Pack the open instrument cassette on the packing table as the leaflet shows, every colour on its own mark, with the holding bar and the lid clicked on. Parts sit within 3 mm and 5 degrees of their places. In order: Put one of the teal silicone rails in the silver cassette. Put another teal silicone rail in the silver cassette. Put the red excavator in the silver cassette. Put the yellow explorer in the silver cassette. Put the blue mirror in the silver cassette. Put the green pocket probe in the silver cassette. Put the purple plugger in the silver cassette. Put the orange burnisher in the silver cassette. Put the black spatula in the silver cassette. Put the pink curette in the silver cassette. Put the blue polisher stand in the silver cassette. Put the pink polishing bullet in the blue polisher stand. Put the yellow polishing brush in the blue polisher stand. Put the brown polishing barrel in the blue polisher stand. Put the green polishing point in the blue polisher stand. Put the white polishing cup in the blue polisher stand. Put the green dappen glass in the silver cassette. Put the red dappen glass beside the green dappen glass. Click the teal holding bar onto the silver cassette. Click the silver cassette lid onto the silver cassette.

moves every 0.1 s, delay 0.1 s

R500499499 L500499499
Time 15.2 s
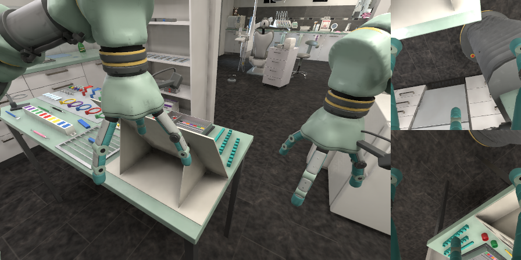C532 R563571317500600500403500523142t500418647i571541647m429541647e620533281 L479555315500600500597500477142t500582647i571459647m429459647e413519318 E513533

E490497
E466489
E437480
E417474
E420475
E443482
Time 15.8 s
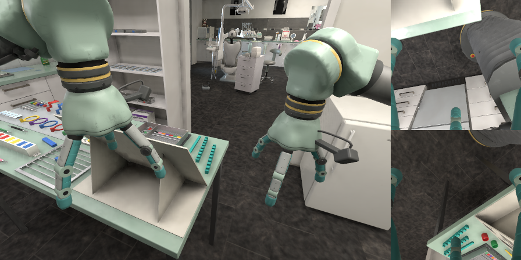C531 R549574324500600499400500510142t500418647i571541647m429541647e610536295 L465557311500600500600500490142t500582647i571459647m429459647e400522304 E503529

hold
hold
hold
hold
hold
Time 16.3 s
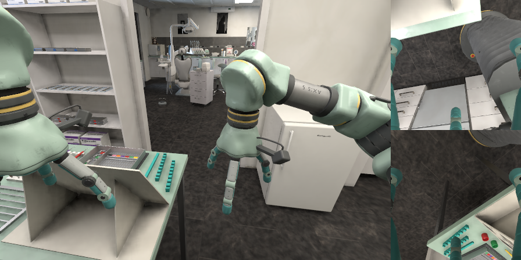C526 R525567333500600499401500484142t500418647i571541647m429541647e591529321 L448550299500600500599500516142t500582647i571459647m429459647e386515277 E491526

hold
E502500
E517500
E546500
E582500
E614500
E635500
E640500
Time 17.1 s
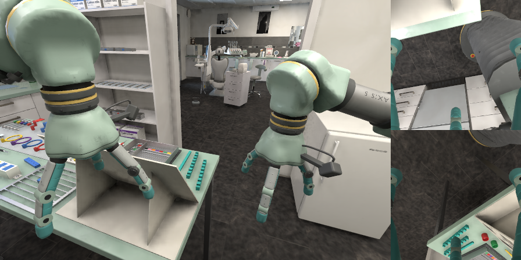C526 R542572326500600499400500503142t500418647i571541647m429541647e604534302 L460555308500600500600500497142t500582647i571459647m429459647e395520297 E506526

E629500
E601500
E564500
hold
hold
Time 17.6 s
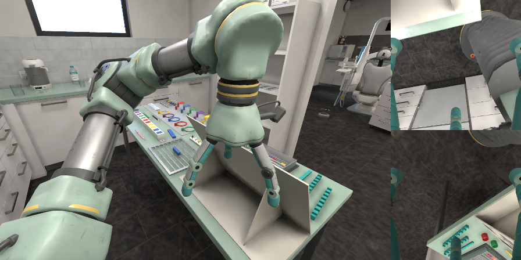C526 R595575279500600500422500563142t500418647i571541647m429541647e630537223 L518559314500600500578500437142t500582647i571459647m429459647e459524345 E540526

hold
hold
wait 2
R499498499
R499494499e500496501 L499495499e501496500
R499487499e500489501 L499487499e501489500
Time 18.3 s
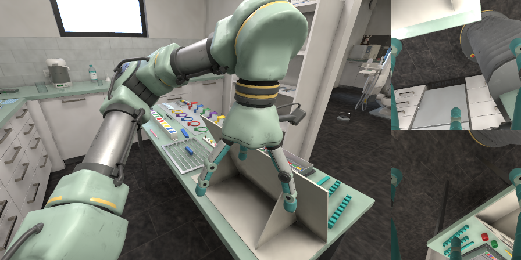C526 R597573273500600500427500568142t500418647i571541647m429541647e628535214 L522556313500600500573500432142t500582647i571459647m429459647e466521348 E543526

R499478499e500480501 L499478499e501480500
R499470499e499473501 L499470498e501473499
R499467499e499470501 L499467498e501470499
R499468499e499471501 L499468498e501470499
R499471499e500472501 L499470499e501472500
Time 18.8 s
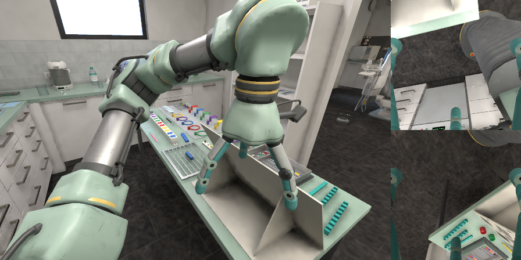C526 R596566277500600500426500568142t500418647i571541647m429541647e627529218 L521550317500600500574500433142t500582647i571459647m429459647e465515351 E543526

R499471499e500473501 L500471499e501472500
R500472499e500473501 L500471499e501473500
R500473499e500474501 L500473499e501474500
R499476499e501477501 L499476499e501477502
R499483498e502483501 L499483499e501483503
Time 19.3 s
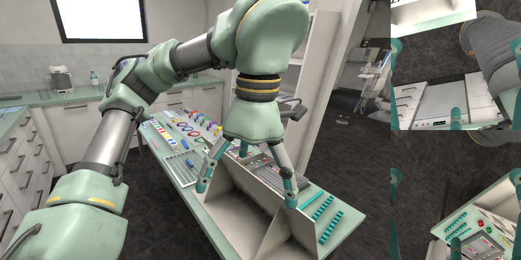C526 R595571275500600500427500568142t500418647i571541647m429541647e626533216 L521554315500600500573500432142t500582647i571459647m429459647e465519350 E543526

hold
hold
hold
hold
hold
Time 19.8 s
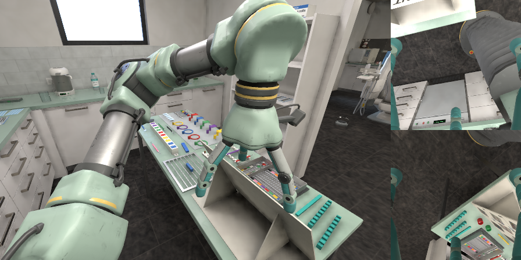C526 R597574274500600500427500568142t500418647i571541647m429541647e628536215 L523558315500600500573500432142t500582647i571459647m429459647e467522350 E543526

hold
R499498499 B501498498
B503490493
B507478485
B512464477
B515453469
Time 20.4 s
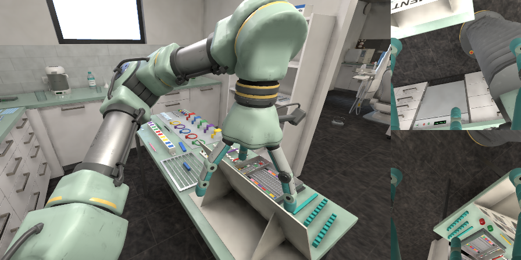C526 R597573269500600499427501569142t500418647i571541647m429541647e629535209 L523556311501600499573499431142t500582647i571459647m429459647e470521345 E543526

B518443463
B519437458
B520434456
B519434456
B519436458
